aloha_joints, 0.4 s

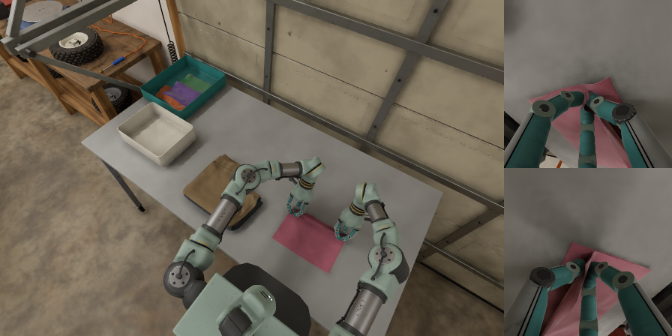R joints 100 7 -125 51 -83 110 -4, 552 -109 844, -38 -2 -92, -92 -3 38, 0, tips 0 -11 148, 4 3 148, -5 4 148. L joints 96 12 -112 57 -95 113 4, 539 103 844, -39 -1 -92, 92 2 -39, 3, tips 0 5 149, 10 -8 148, -10 -7 148. Torso joints 273. Base. Camera 5 -57 1959, 45 33 -83, 58 -82 0
[1.675, 0.206, -1.962, 0.987, -1.656, 1.976, 0.071, 0.02, 0.000, 0.005, 0.149, 0.010, -0.008, 0.148, -0.010, -0.007, 0.148, 1.739, 0.130, -2.183, 0.891, -1.456, 1.915, -0.061, 0.00, 0.000, -0.011, 0.148, 0.004, 0.003, 0.148, -0.005, 0.004, 0.148, 0.273, 0.000, 0.000, 0.000]

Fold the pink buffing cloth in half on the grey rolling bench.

[1.682, 0.210, -1.958, 0.996, -1.663, 1.964, 0.084, 0.00, 0.000, 0.001, 0.144, 0.003, -0.002, 0.142, -0.003, -0.002, 0.142, 1.749, 0.142, -2.173, 0.917, -1.459, 1.892, -0.037, 0.00, 0.000, -0.006, 0.144, -0.002, -0.001, 0.142, 0.001, -0.001, 0.142, 0.273, 0.000, 0.000, 0.000]
